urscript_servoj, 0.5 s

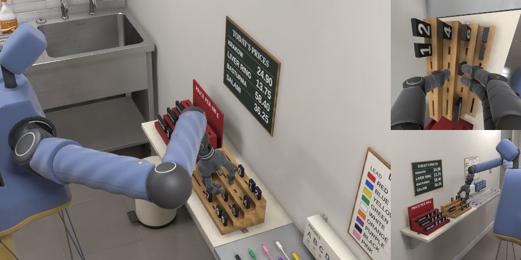R joints 128 63 -126 129 -69 -12 -24, 685 -388 133, 42 -3 -91, -91 7 -42, 23, tips 0 -24 177, 15 22 178, -15 22 178. Torso joints 646. Base. Camera -111 -1680 1449, 38 72 -58, 89 -46 1
servoj([2.2292, 1.1024, -2.2061, 2.2573, -1.1961, -0.2062, -0.4172])
rq_move(217)
set_thumb([0.000, -0.024, 0.177])
set_index([0.015, 0.022, 0.178])
set_middle([-0.015, 0.022, 0.178])
set_torso([0.646])
set_base([0.000, 0.000, 0.0000])

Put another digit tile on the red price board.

servoj([2.2117, 1.1011, -2.2098, 2.2564, -1.1890, -0.2260, -0.4093])
set_base([0.000, 0.000, -0.0002])
